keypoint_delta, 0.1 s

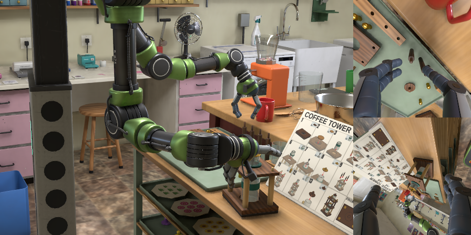R 214 499 1283, 39 62 68, -84 55 -3, 126, tips 0 -75 146, 12 74 147, -12 74 147. L 298 566 2054, -1 100 -1, 92 0 -40, 41, tips 0 30 145, 12 -28 147, -12 -28 147. Base. Camera 725, 1 27 96, 100 -2 0

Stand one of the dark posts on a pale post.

R500500500 L501526501496500502504500498t500499500i500500500m500500500
